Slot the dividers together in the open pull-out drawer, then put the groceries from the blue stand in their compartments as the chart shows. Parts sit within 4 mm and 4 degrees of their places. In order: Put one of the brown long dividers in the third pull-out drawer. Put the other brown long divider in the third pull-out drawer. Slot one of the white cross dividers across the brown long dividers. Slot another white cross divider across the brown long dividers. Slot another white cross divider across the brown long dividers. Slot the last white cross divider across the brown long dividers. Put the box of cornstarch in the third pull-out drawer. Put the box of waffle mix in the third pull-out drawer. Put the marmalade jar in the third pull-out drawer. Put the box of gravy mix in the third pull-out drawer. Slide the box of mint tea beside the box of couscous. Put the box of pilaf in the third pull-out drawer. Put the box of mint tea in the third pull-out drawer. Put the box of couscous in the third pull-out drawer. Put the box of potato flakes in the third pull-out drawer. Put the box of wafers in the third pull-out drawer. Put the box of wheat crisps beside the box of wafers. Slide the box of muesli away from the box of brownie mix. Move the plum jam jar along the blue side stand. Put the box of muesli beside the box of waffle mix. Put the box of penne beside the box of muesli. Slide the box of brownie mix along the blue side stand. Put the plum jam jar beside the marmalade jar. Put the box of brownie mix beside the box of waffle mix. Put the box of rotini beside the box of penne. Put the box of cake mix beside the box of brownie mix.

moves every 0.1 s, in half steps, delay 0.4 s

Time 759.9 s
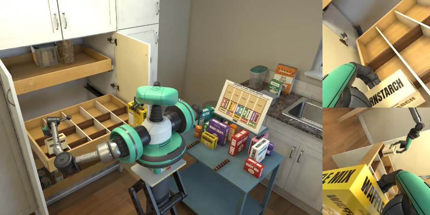C530 R465743658466587536428500431047t515516624i523577626m506577625r490543556l478542551e567741649 L336763590500600501567500426045t516483624i524424625m507423625r490458556l478458551e389731496

L500574500
L502572500
L500564498e506516499
L500552498e504510500
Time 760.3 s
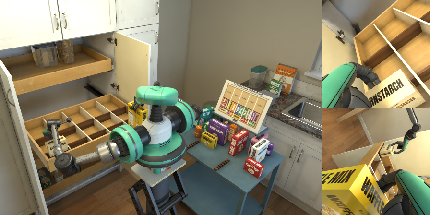C530 R465743658466587536428500431047t515516624i523577626m506577625r490543556l478542551e567741649 L336770590501600501567500426045t516483624i524424625m507423625r490458556l478458551e390732496

L500538498e504510500
L502520500e502504500
hold
hold
